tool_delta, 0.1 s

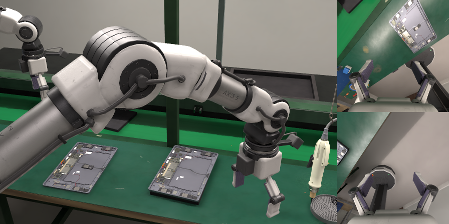R 175 574 627, 0 100 0, 50 0 -86, 96. L -422 568 1127, -1 100 0, 51 0 -86, 93. Camera 1574, -1 49 87, 100 2 0

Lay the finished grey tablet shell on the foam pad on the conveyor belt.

R501501501500500500500 L525525514499501493496
